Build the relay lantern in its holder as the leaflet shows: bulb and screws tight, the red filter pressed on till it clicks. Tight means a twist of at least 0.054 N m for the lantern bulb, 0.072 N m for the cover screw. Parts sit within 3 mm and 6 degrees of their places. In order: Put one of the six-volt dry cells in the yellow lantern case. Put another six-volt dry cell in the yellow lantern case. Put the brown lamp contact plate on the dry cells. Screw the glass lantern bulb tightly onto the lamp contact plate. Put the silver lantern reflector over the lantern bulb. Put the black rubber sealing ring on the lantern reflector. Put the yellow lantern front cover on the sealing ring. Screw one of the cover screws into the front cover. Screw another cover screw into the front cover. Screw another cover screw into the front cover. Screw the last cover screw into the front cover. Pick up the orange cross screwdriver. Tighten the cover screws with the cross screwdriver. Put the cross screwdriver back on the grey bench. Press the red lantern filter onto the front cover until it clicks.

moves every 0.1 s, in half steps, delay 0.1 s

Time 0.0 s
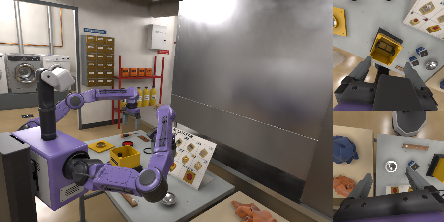C516 R503628482500600500417500556094e494612408 L450630583500600500582500443094e376582545

hold
R500494500 L500494500
R500480500e500482500 L500482500e500482500
R500462500e500462500 L500464500e500464500
R498446500e500448500 L498446500e500450500
R498440500e500444502 L498438500e502450500
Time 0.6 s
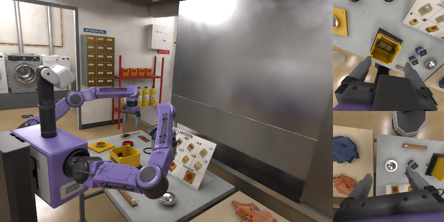C516 R503623482500600500417500556094e494609408 L450626584500600500582500443094e376579545

R498442500e500444502 L498440500e502450500
R500450500e500448500 L500450500e500450500
R500464500e500460496 L500466500e498448500
L500482500
hold
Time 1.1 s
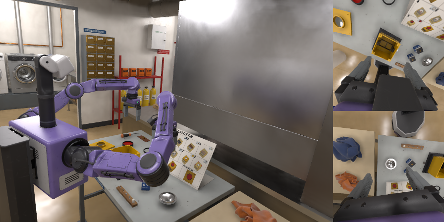C516 R503612482501600500417500556094e494597408 L450614583500600500582500443094e376568545

hold
hold
hold
hold
B500500501
R500498500 B500500507
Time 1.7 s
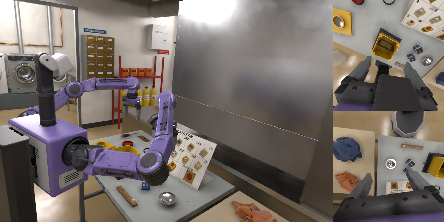C516 R502612482500600500417500556094e494596408 L450614583500600500582500443094e376566545

B500500518
B500500531
L496500504 B500500542
R496498504 B500500552
B500500560
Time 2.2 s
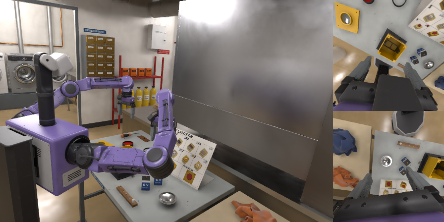C516 R500612495500600500412500548094e498596418 L438614591500600500588500452094e369566545

R498500502 B500500568
L498500502 B500500573
R498500502 B500500578
R498498502 L496500502 B500500580
B500500581
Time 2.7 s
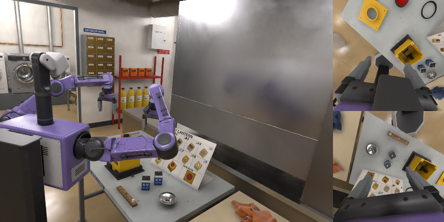C516 R486612528500600500403500523094e504596452 L401614604500600500597500476094e348566542

L498498498 B500500579
B500500576
B500500572
B500500566
B500500558
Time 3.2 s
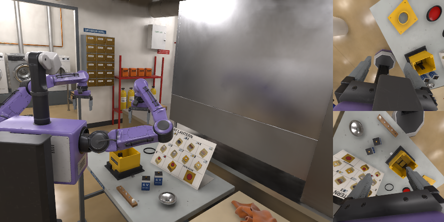C516 R463612558500600500400500496094e502596490 L360614607500600500600500504094e326566533

B500500549
R502500498 B500500539
L504500500 B500500528
R504500498 B500500516
R504500498 L506500500 B501500505
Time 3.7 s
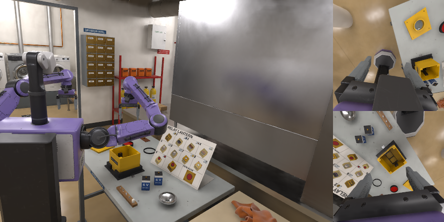C516 R447612571500600500402500481094e495596512 L338614604500600500598500519094e315566524

B507500500
R502500498 B517500499
B528500499
B538500499
B547500500
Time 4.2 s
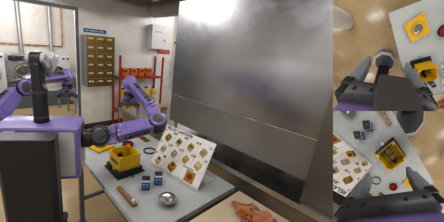C516 R446612578500600501402500480094e493596519 L337613612500600500598500519094e313566530

B554500500
B560500500
B565500500
B568500500
B570500500
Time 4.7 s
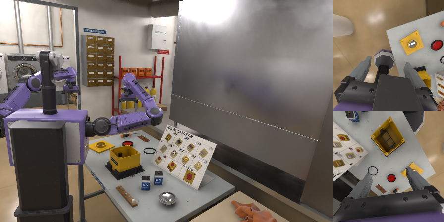C516 R440612609500600501402500480094e488596548 L331614642500600500598500519094e308566559

B570500500
B569500500
B566500500
B561500500
B554500500
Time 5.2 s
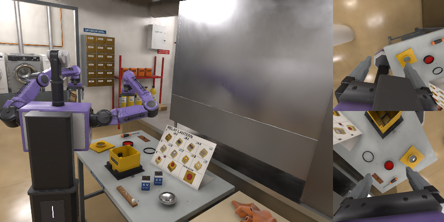C516 R433612645500600500402500480094e481596584 L324614678500600500598500519094e301566595

B547500500
B538500500
B529500500
B518500500
B508500499
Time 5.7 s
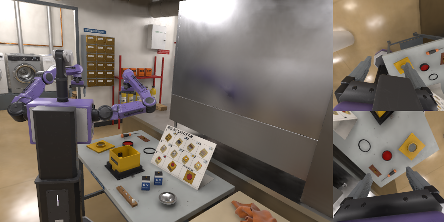C516 R429612666500600500402500480094e476596606 L320614699500600500598500519094e296566618

B502500496
B500500491
B499500483
B499500475
L502500502 B500500467
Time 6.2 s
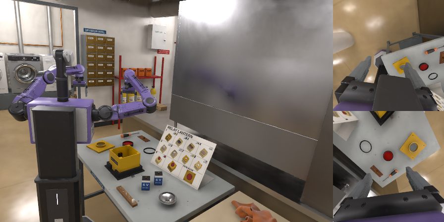C516 R432612663500600500401500484094e477596605 L324614701500600500599500516094e297566621

R502500498 B500500460
B500500454
L502500498 B500500448
R502500498 L502500498 B500500442
B500500436
